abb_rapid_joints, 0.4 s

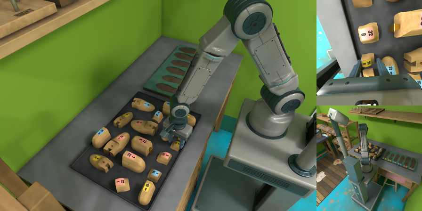R joints -36 31 -3 130 5 19 -55, 378 203 31, 0 0 -100, 99 -14 0, 44. Torso joints 516. Base. Camera 202 727 802, 31 -63 -71, -90 -44 0
MoveAbsJ [-35.6,30.8,-3.5,130.2,5.5,19.0,-54.5], vmax, fine, tool0;
g_MoveTo 43.9;
Set_torso [515.9];
Set_base [0.0,0.0,0.0];

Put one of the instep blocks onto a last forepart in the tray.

MoveAbsJ [-35.1,31.2,-3.4,129.8,5.3,19.1,-54.8], vmax, fine, tool0;
Set_base [0.2,0.0,0.0];
